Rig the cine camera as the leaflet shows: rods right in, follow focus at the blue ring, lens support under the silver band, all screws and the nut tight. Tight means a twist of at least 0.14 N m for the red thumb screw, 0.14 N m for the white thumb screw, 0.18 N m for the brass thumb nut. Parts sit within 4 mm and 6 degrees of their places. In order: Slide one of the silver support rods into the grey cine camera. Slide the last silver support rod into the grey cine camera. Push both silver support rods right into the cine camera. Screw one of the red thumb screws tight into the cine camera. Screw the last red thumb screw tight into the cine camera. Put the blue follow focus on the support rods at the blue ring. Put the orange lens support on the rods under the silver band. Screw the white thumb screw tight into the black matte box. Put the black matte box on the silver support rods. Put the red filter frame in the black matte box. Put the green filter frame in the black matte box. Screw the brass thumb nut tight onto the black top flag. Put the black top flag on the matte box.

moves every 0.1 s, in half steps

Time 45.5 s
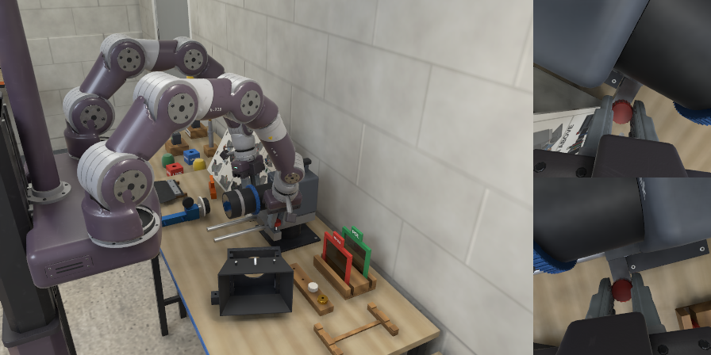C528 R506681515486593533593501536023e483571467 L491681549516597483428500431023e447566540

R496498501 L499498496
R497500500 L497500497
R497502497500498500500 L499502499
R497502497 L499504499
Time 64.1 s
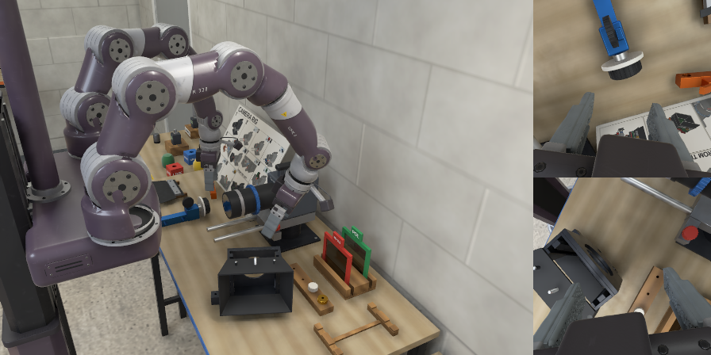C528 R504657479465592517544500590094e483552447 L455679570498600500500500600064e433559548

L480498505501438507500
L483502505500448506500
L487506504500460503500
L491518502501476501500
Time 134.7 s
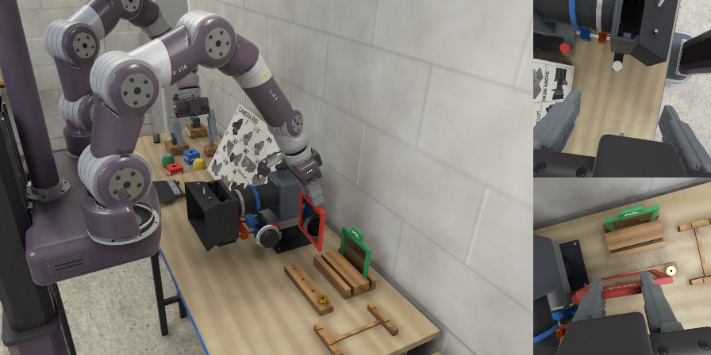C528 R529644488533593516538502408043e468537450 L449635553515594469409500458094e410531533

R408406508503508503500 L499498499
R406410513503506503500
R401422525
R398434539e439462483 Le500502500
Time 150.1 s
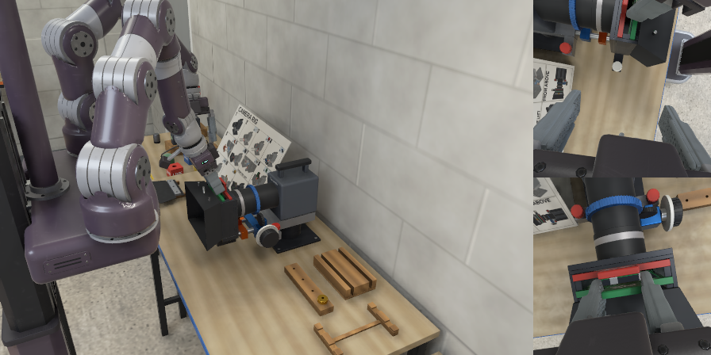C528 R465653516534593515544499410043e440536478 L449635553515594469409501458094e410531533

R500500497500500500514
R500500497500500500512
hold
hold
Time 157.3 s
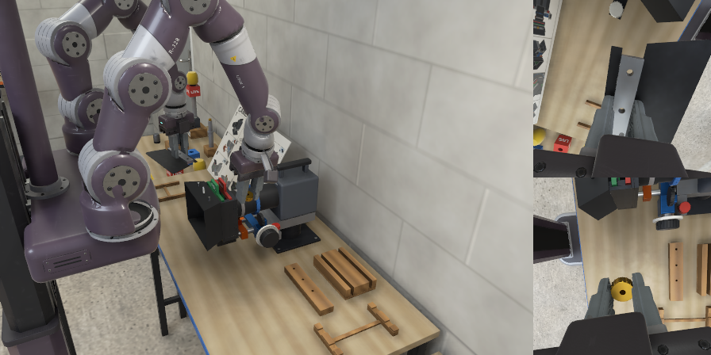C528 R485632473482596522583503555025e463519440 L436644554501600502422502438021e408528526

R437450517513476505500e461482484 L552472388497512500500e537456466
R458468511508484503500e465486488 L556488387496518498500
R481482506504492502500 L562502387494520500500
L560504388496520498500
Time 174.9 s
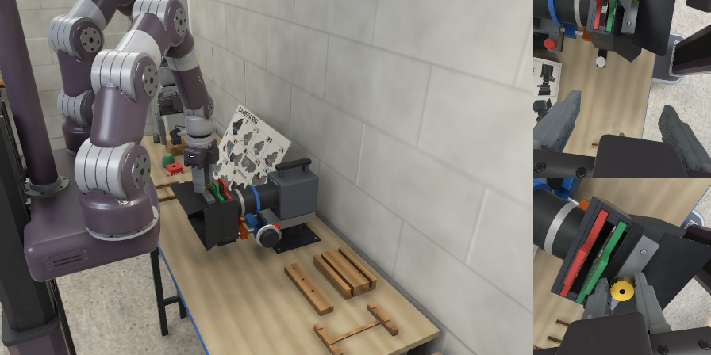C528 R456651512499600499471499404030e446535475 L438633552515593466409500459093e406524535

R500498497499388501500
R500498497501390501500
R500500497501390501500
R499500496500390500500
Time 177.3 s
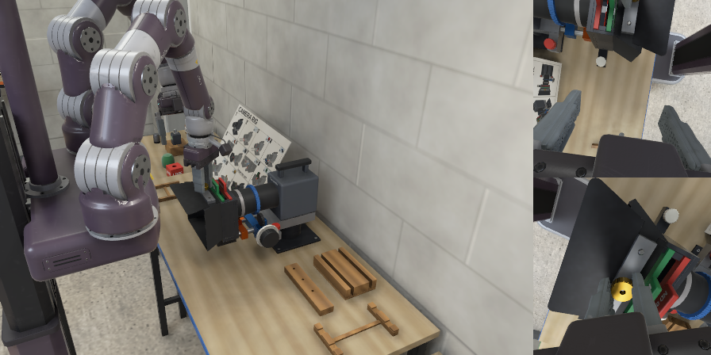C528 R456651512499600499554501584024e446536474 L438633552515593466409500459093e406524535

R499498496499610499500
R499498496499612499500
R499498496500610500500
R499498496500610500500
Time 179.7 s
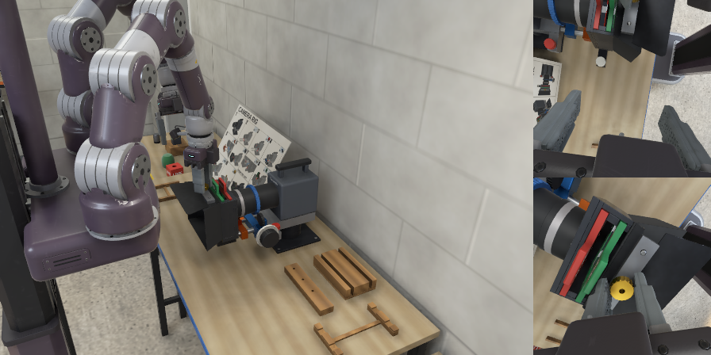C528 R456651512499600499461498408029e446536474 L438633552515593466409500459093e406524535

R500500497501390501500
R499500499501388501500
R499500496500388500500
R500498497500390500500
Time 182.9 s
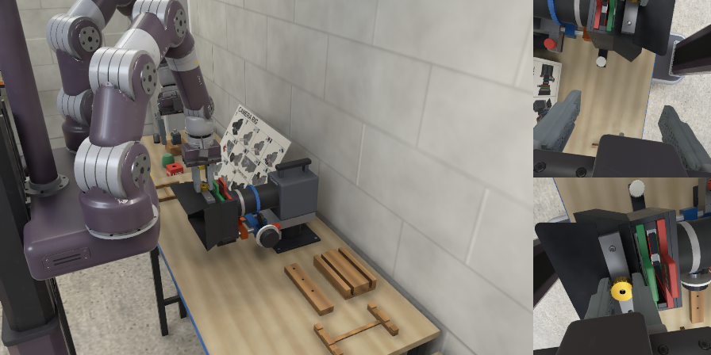C528 R456651512499600499595501530024e446536474 L438633552515593466409500459093e406524535

R497498497499602501500
R497498497500604500500
R497498497500602500500
R499498496499602501500
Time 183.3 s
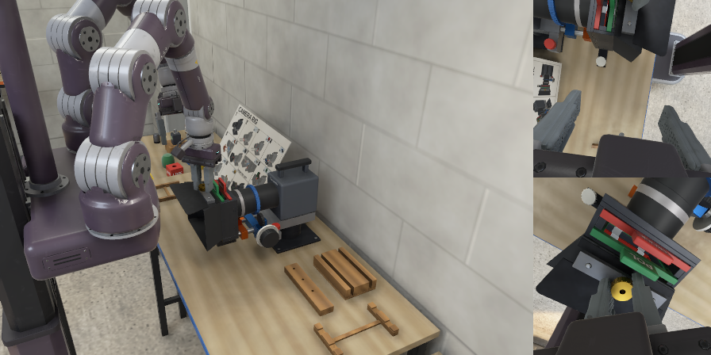C528 R456651512499600499589501455024e446536474 L438633552515593466409500459093e406524535

R500498497499604501500
R500498497499604499500
R499498496499602499500
R499498496499596499500
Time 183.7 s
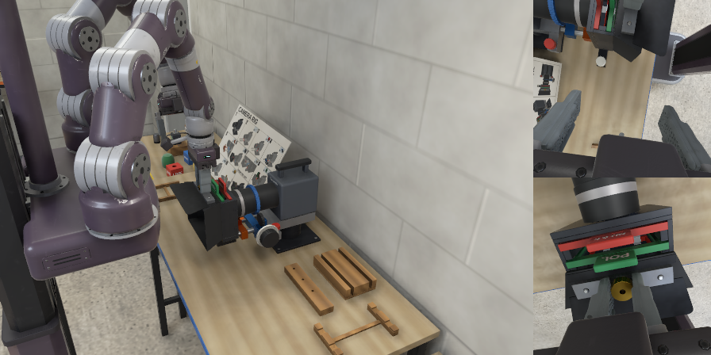C528 R456651512499600499542500409024e446536475 L438633552515593466409500459093e406524535

R499498496499574499500
R497498497499548499500
R497498497500536500500
R499498496499534501500
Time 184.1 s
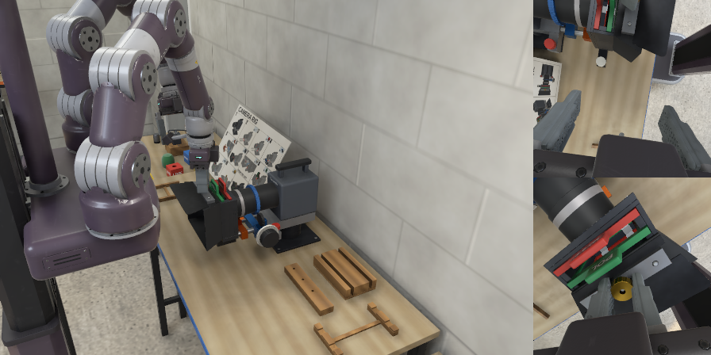C528 R456651512499600499499499400024e446536474 L438633552515593466409500459093e406524535

R499498496499534501500
R499498496499534499500
R499498496499532499500
R499498499499532501500
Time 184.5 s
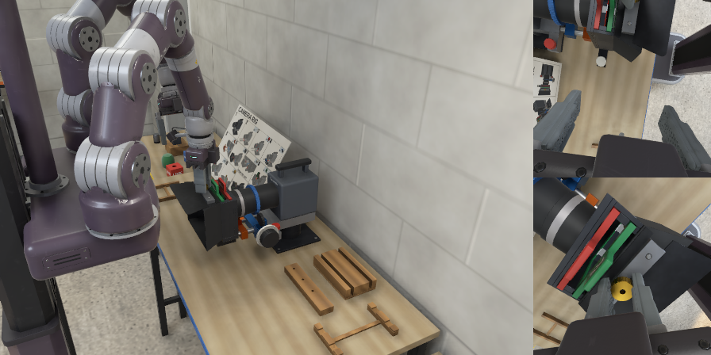C528 R456651512499600499472499404024e446536474 L438633552515593466409500459093e406524535

R499498499499534501500
R499498496500534500500
R499498496500534500500
R500498497499534501500
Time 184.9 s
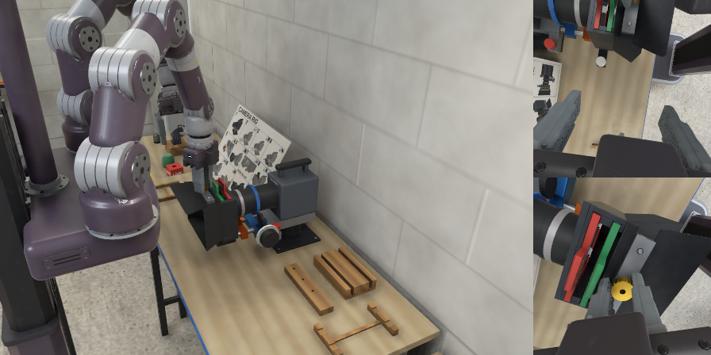C528 R456651512499600499448499415024e446536474 L438633552515593466409500459093e406524535

R500498497499532501500
R499498496499532499500
R499498496499534499500
R500498497499534501500
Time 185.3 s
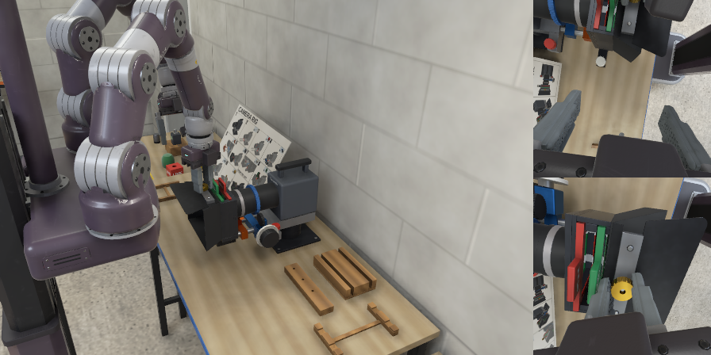C528 R456651512499600499431499428024e446536474 L438633552515593466409500459093e406524535

R500498497499534501500
R499498496500532500500
R499498496500526500500
R500498497499518501500
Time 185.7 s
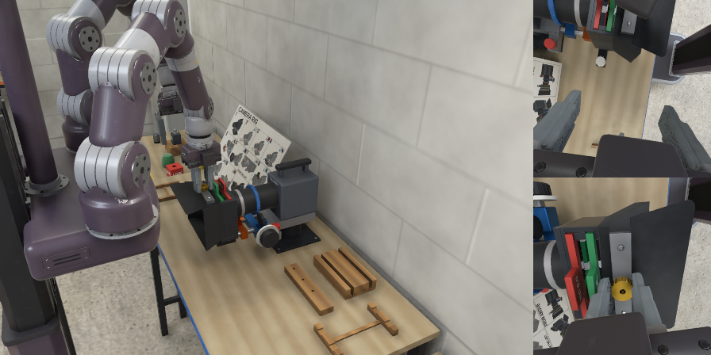C528 R456651512499600499416499446024e446536474 L438633552515593466409500459093e406524535

R500496497499512501500
R500498497500512500500
R500498497500496500500
hold
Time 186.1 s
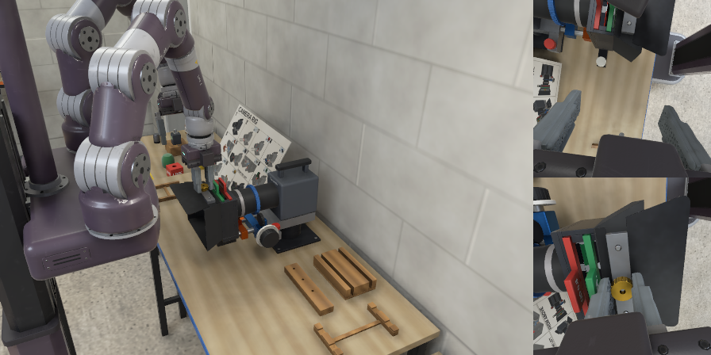C528 R456651512499600499415499447024e446536474 L438633552515593467409500459093e406524535

R499498499
hold
hold
R499498499500530500500
R499498499500556500500
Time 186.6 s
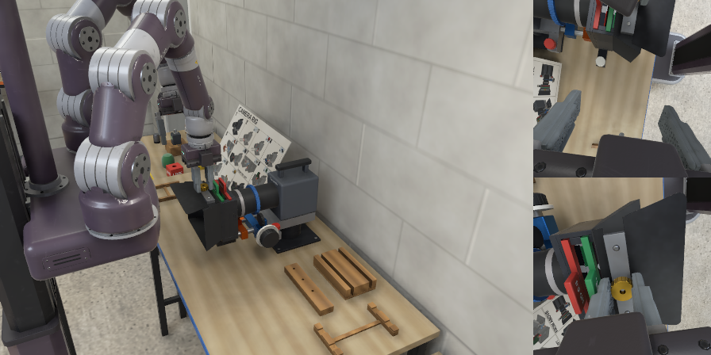C528 R456651512499600499409499460024e446536475 L438633552515593466409500459093e406524535

R499498496500544500500
hold
R499498496500506500500
hold
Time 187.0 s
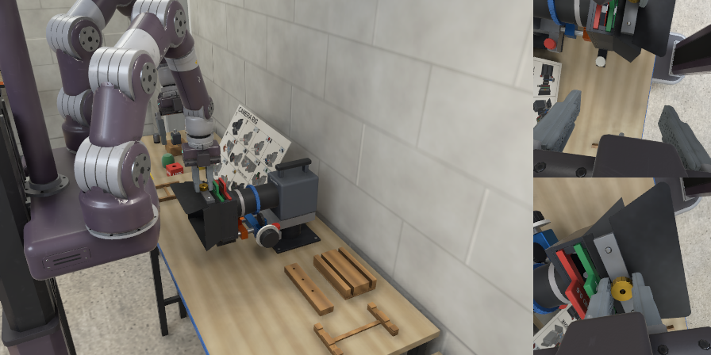C528 R456651512499600499404499472025e446536474 L438633552515593466409500459093e406524535

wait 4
R499498496
hold
hold
R499498496500460500514
R499498496500420500505
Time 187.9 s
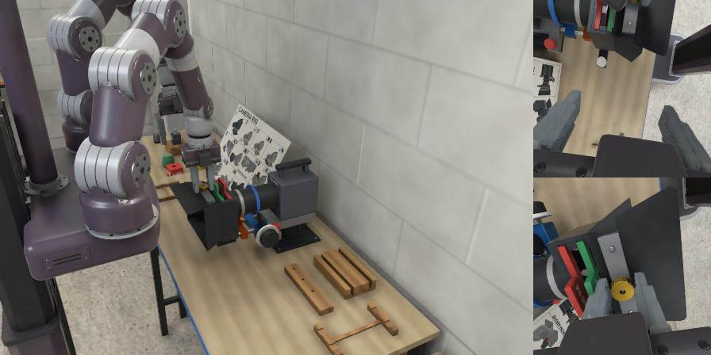C528 R456651512500600499408499462030e446536474 L438633552515593466409500459093e406524535

R499498499501404501500
R499498499501404501500
R500498497500404500500
R500498497500402500500
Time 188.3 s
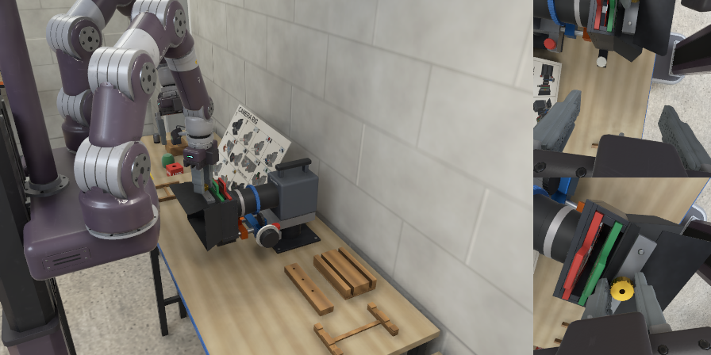C528 R456651512499600499464499407030e446536474 L438633552515593466409500459093e406524535

R500498497500402500500
R499498496500404500500
R497500497500404500500
R499500499500402500500
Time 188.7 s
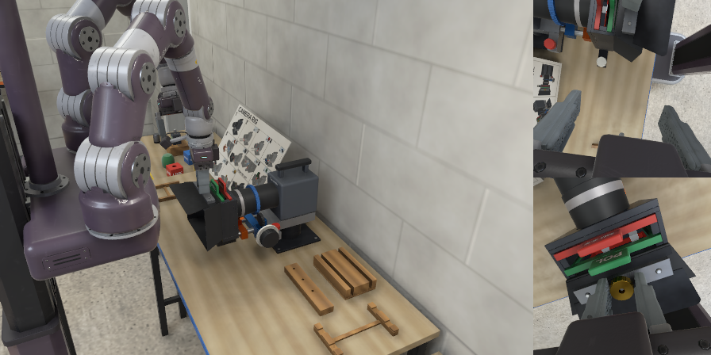C528 R456651512499600499536500407030e446536474 L438633552515593467409500459093e406524535

R500498497500402500500
R500498497500410500500
R499498496500444500500
R499498496500480500500
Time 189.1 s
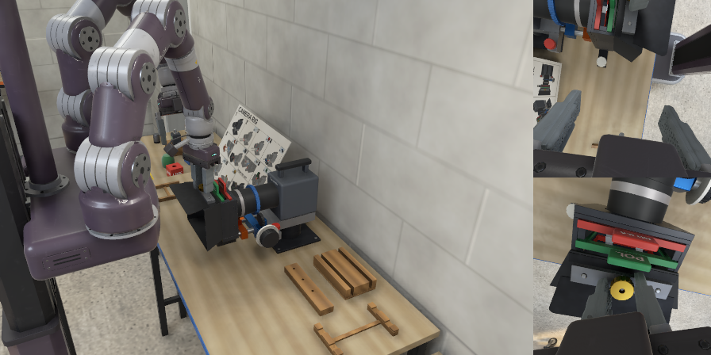C528 R456651511499600499578500437030e446536474 L438633552515593466409500459093e406524535

hold
hold
R499500499500512500482
R499500499500524500500
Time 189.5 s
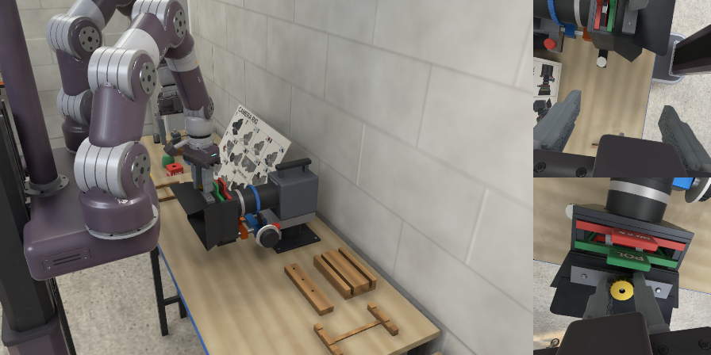C528 R456651512499600499574500433025e446536474 L438633552515593466409500459093e406524535

R500498497500530500500
R500498497500532500500
R500498497500494500500
hold
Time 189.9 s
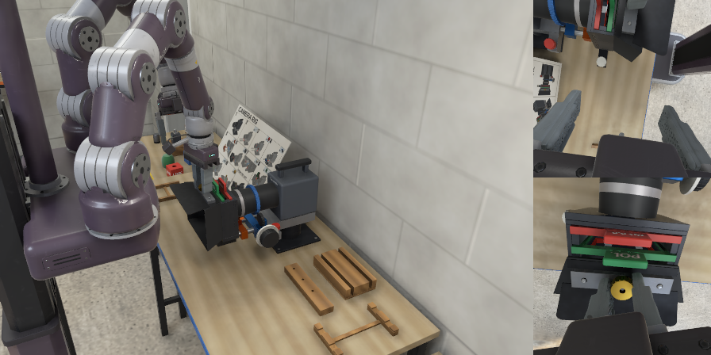C528 R456651512499600499570500428025e446536474 L438633552515593466409500459093e406524535

hold
hold
hold
R499498499500530500500
R499498499500556500500
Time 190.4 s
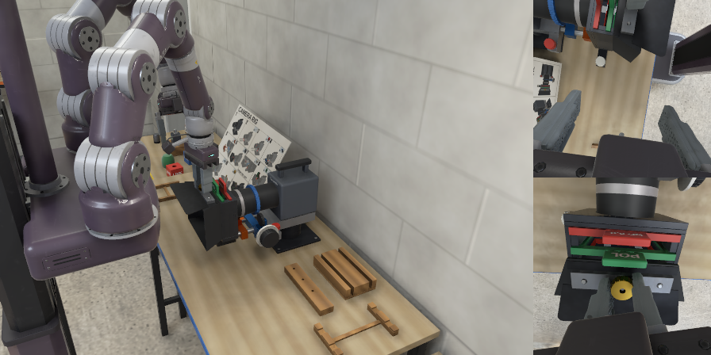C528 R456651512499600499559500419025e446536474 L438633552515593466409500459093e406524535

R499498496500542500500
R499498496501516499500
hold
R499498496500502500500
hold
R500498497500504500500
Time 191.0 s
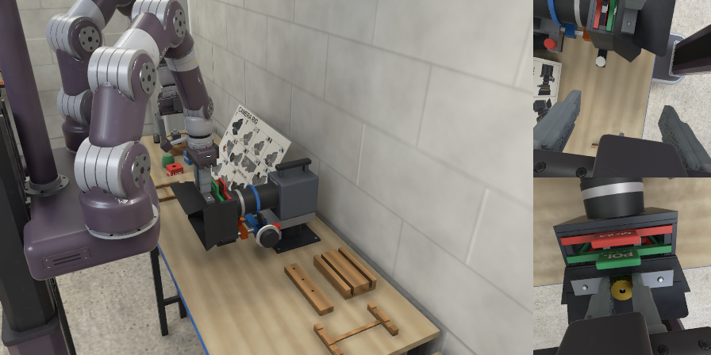C528 R456651512499600499549500413024e446536474 L438633552515593466409500459093e406524535

R500498497500522500500
R500498497500540500500
R499498496500532500500
R499498496500514500500
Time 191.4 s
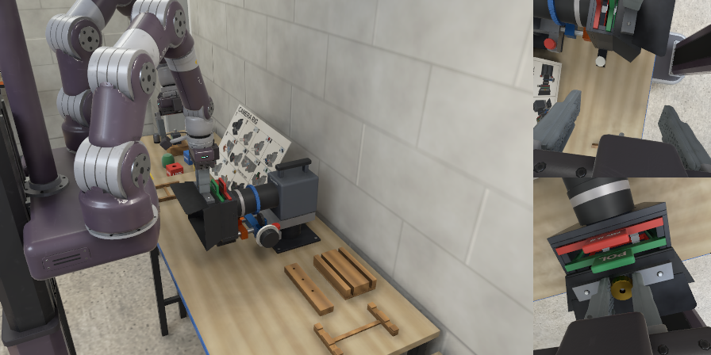C528 R456651512499600499532500405024e446536474 L438633552515593466409500459093e406524535

hold
hold
R500498497500504500515
R500498497500502500506
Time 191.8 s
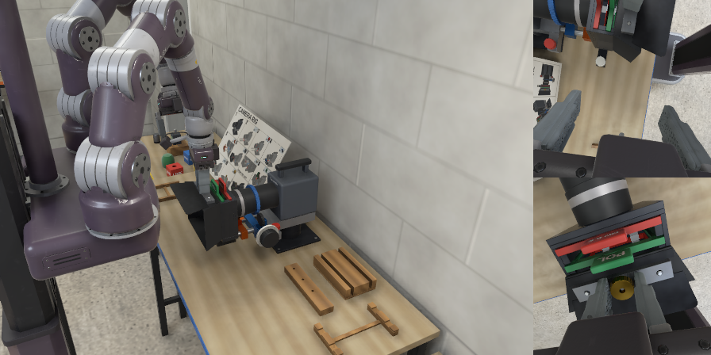C528 R456651512499600499530500405040e446536474 L438633552515593466409500459093e406524535

hold
hold
R499490499
R497474497500498500500
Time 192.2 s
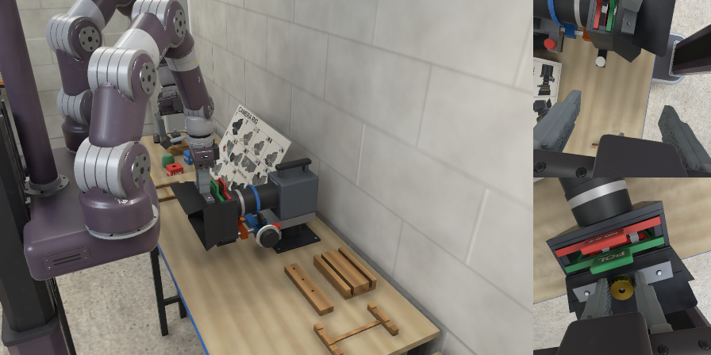C528 R456651512499600499530500405030e446536474 L438633552515593466409500459093e406524535

R500464492501488501500
R502466482503476503500
R507474472504462504500
R509480462502450509500
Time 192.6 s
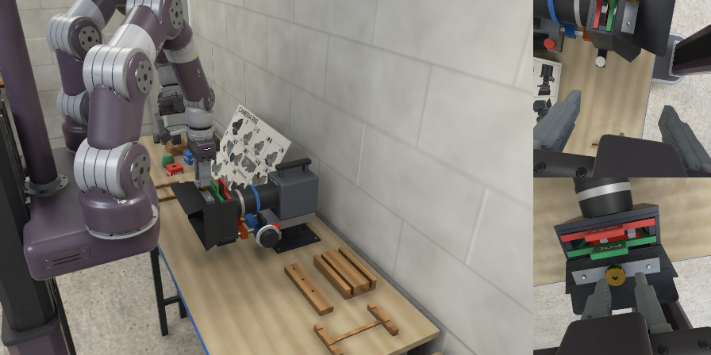C528 R456644509497600501546502411030e446530468 L438633552515593466409500459093e406524535

R511484455504440510540
R511484450507432510540
R512484445509428510540
R513482443514428512527
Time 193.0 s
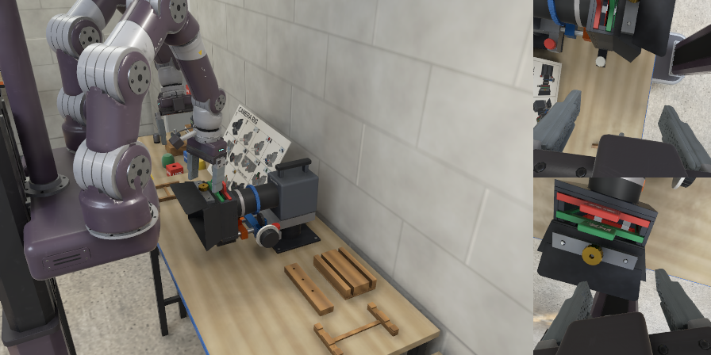C528 R459641499488599503582512444075e449527460 L438633552515593466409500459093e406524535

R514480441518428511500
R517478439522430507500
R517478436527430503500
R517478433530432497500
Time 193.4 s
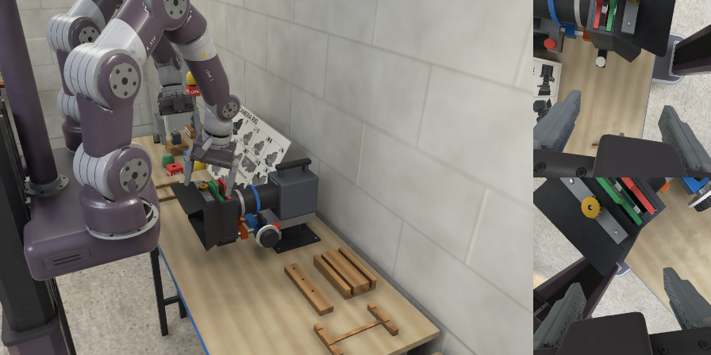C528 R462637488479597510597522488093e451523448 L438633552515593466409500459093e406524535

R519478434531438493500
R520480439532446490500e491484446
R518482446529454487500
R516484455522464485500
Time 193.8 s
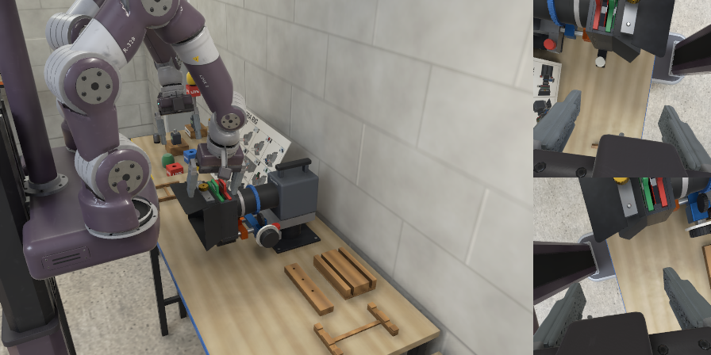C528 R467632474477594526591512539093e449520435 L438633551515593466409500459093e407523535

R512490465518476487500
R507492478512484489500
R503494486505490493500
R502498493
